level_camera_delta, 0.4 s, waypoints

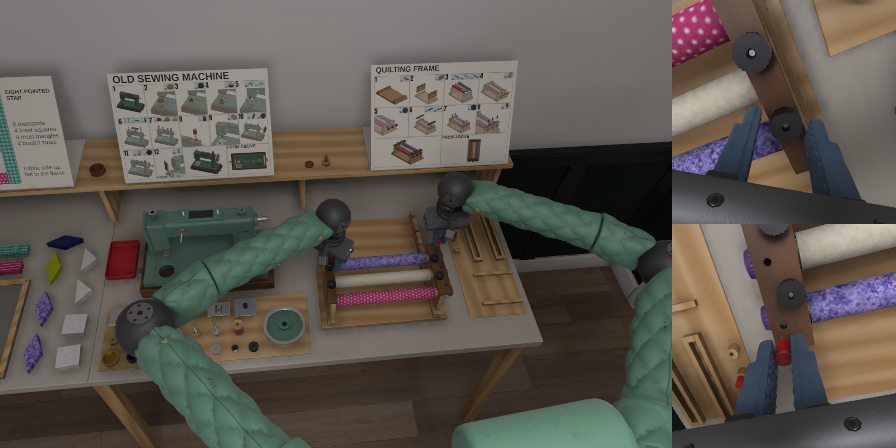R 338 1215 913, 0 100 0, -99 0 -11, 13. L 32 1248 844, -1 100 0, -87 -1 49, 36. Base. Camera 1391, 3 78 62, 100 -4 0

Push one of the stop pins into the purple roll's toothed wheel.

R500500500500500500495 L499501499501405500500
